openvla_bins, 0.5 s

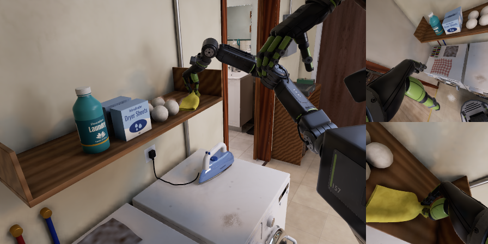R 43 -142 1164, 12 89 44, -79 -18 58, 3, tips 10 32 125, 23 47 125, 7 53 127, -10 43 56, -22 42 51. L 236 -121 578, 8 92 38, 99 -12 8, 96, tips 15 12 123, 21 -106 124, 4 -106 125, -13 -107 122, -28 -104 102. Camera 1644, -8 -92 -38

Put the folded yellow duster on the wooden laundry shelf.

137 136 139 126 128 128 0 128 128 128 128 128 128 128 128 128 128 128 128 128 128 128 128 128 128 128 128 128 255 128 128 128 128 128 128 128 128 128 128 128 128 128 128 128
